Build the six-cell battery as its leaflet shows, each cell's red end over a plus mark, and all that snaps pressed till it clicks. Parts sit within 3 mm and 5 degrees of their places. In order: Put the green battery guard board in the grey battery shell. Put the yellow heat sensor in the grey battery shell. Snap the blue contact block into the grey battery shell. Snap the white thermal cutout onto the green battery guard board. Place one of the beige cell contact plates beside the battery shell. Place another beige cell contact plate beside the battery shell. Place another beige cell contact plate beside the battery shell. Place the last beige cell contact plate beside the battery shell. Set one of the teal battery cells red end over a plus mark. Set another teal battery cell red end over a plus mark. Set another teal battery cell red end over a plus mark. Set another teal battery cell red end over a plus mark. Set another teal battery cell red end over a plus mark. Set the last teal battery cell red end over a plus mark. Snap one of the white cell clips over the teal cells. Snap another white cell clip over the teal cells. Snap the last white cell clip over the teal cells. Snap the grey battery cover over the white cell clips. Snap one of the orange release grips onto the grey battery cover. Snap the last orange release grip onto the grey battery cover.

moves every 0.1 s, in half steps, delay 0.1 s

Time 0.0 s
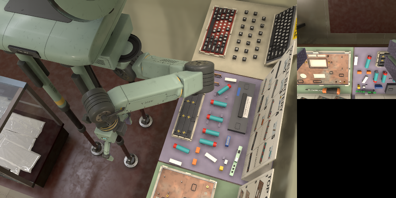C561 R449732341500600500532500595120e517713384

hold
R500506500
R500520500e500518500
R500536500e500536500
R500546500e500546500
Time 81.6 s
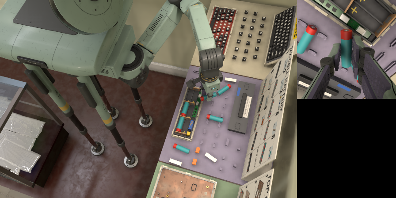C561 R524776403501600500455500590017e506729491

R435500525499410503500e469504529
R445500523501412502500e470498525
R459500516501426502500e481502515
R474502510501448502500e492508512
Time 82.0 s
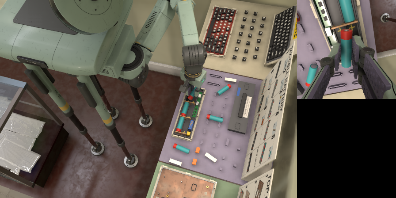C561 R512776407501600500411500545017e499729496

R486504504500470500500e494504507
R494506501500488500500e495498502
R498504501
hold
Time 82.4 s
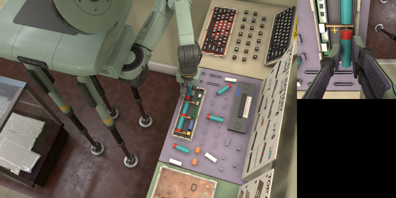C561 R510777408500600500405500533017e498730497

hold
R500500500
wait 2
R500502500500498500500
R499506498
R500508500
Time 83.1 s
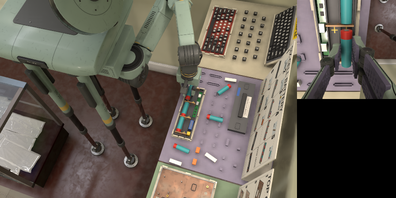C561 R510778408500600500405500532017e498730497

R500510500
R500510500
R500512500
R500512500
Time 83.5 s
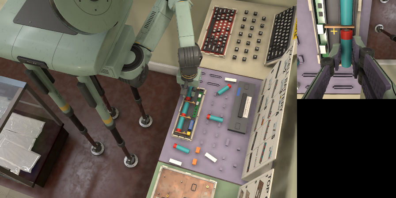C561 R510781408500600500405500532017e499731497

R500510500
R500510500
R500508500
hold
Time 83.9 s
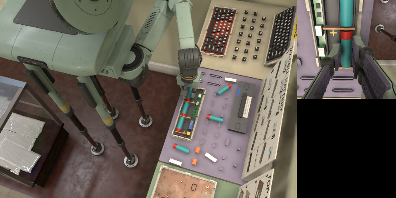C561 R510783408500600500405500532017e499731497

hold
R500500500498500501514
R500500500498500501505
R500500500500500500500
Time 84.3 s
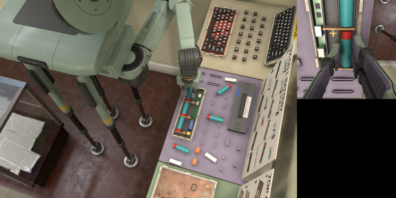C561 R510783408500600499405500532022e499732498

hold
hold
R500488500
R502474499
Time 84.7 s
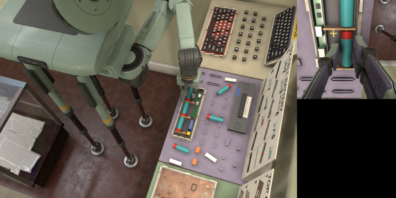C561 R510783408500600500405500532022e499732497

R508474490
R521484477500502500540e529496476
R543494454500502500540e554500455
R565498431500502500540e584516429
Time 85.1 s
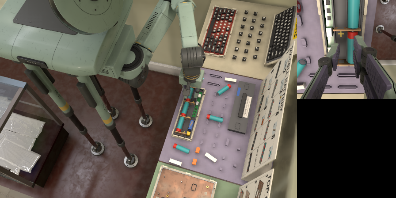C561 R515778403500600500406500533026e505730492

R577502419500504500540e585516417
R578506416500504500540e567502415
R563506432501502497533e545496431
R541506455e527498457
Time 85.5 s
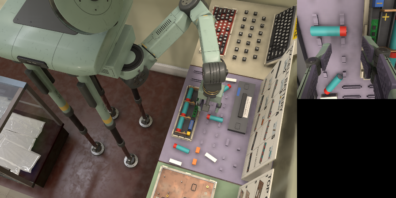C561 R531779386499600501406499535059e521732474

R524504476
R509502491
hold
hold
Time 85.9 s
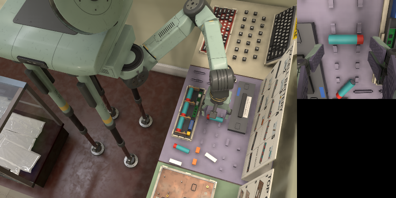C561 R534779383500600501406500535074e523732471

R500514500
R499526498
R500526500
R500518500
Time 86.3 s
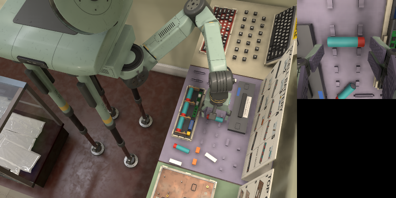C561 R534783383500600500406500535074e523733472

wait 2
R500500500
hold
R500500500498500501485
hold
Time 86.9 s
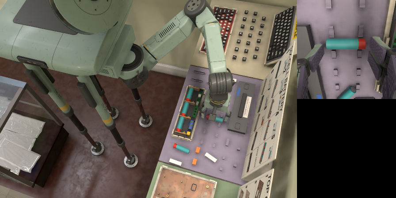C561 R534784383500600500406500535074e523734472

hold
hold
hold
hold
